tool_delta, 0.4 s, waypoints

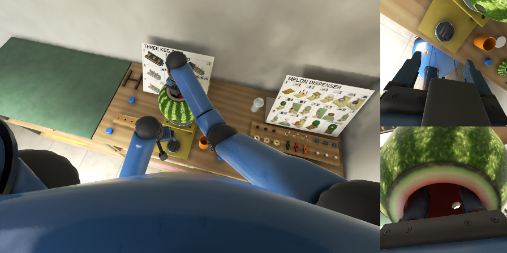R -47 691 461, 1 100 1, 89 0 -46, 54. L -113 707 251, 7 98 18, 98 -10 15, 80. Base. Camera 962, 0 91 40, 100 0 0

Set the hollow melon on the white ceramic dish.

R499501494500500500506 L499501499500500500500 B500500500
